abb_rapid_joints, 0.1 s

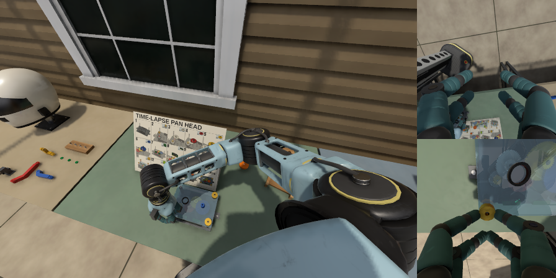R joints 58 21 -88 105 -115 85 39, 331 14 87, -9 8 -99, -71 -71 1, 17, tips 19 -15 129, 19 18 131, -19 5 128, -19 -5 128. L joints 96 120 -68 126 -76 113 44, 236 473 371, 0 0 -100, 82 57 0, 40, tips 19 28 131, 19 -28 131, -19 -28 131, -19 27 131. Torso joints 798. Base. Head -30 48. Camera 120 -37 676, 58 -34 -74, -50 -87 0
T_ROB_R: MoveAbsJ [58.3,20.5,-88.1,105.3,-115.3,84.6,39.3], vmax, fine, tool0;
T_ROB_R: g_MoveTo 17.0;
T_ROB_R: Set_thumb [18.7,-15.4,129.4];
T_ROB_R: Set_index [18.6,17.8,130.5];
T_ROB_R: Set_middle [-18.6,5.4,127.8];
T_ROB_R: Set_ring [-18.6,-5.0,127.8];
T_ROB_L: MoveAbsJ [95.8,119.7,-67.9,126.3,-75.5,113.2,44.0], vmax, fine, tool0;
T_ROB_L: g_MoveTo 40.0;
T_ROB_L: Set_thumb [18.6,28.1,131.1];
T_ROB_L: Set_index [18.6,-28.1,131.3];
T_ROB_L: Set_middle [-18.6,-28.1,131.3];
T_ROB_L: Set_ring [-18.6,27.5,131.2];
Set_torso [797.7];
Set_base [0.0,0.0,0.0];
Set_head [-30.0,48.0];

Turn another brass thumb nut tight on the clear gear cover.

T_ROB_R: MoveAbsJ [56.7,20.7,-86.5,105.5,-117.4,84.8,51.6], vmax, fine, tool0;
T_ROB_R: g_MoveTo 2.3;
T_ROB_R: Set_thumb [18.7,0.4,122.5];
T_ROB_R: Set_index [18.6,-10.7,117.0];
T_ROB_R: Set_middle [-18.6,-14.1,116.3];
T_ROB_R: Set_ring [-18.6,14.5,116.3];
T_ROB_L: MoveAbsJ [95.8,119.7,-67.9,126.3,-75.5,113.1,44.0], vmax, fine, tool0;
T_ROB_L: g_MoveTo 40.4;
T_ROB_L: Set_thumb [18.6,27.8,131.2];
T_ROB_L: Set_index [18.6,-28.5,131.3];
T_ROB_L: Set_middle [-18.6,-28.5,131.3];
T_ROB_L: Set_ring [-18.6,28.6,131.3];
Set_base [0.0,-0.1,0.0];
